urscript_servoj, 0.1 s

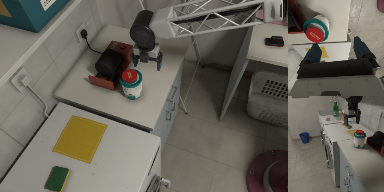R joints -7 25 11 75 0 69 90, 995 112 245, 0 0 -100, -99 -11 0, 92. Camera 717 709 957, 27 -50 -82, -92 -38 -6
servoj([-0.1155, 0.4390, 0.1916, 1.3088, -0.0043, 1.2043, 1.5728])
rq_move(5)

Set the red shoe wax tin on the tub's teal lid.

halt
